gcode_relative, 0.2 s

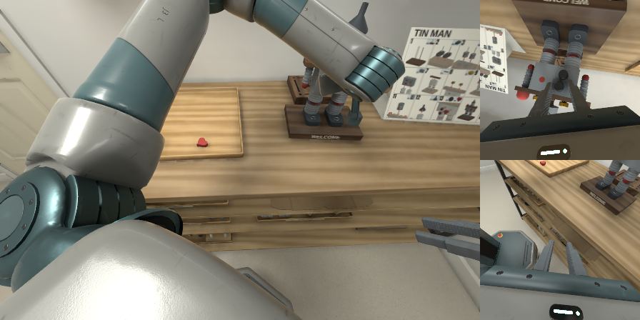R 454 -193 864, 13 70 -70, 98 -18 0, 33. L 710 138 983, 82 34 -47, -52 78 -34, 41. Base. Head 36 51. Camera 115 44 1264, 51 37 -78, 59 -81 0

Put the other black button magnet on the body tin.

T2 G91 G1 X0.0 Y0.0 Z0.0 A-0.2 B-0.2 C0.1 S40.6
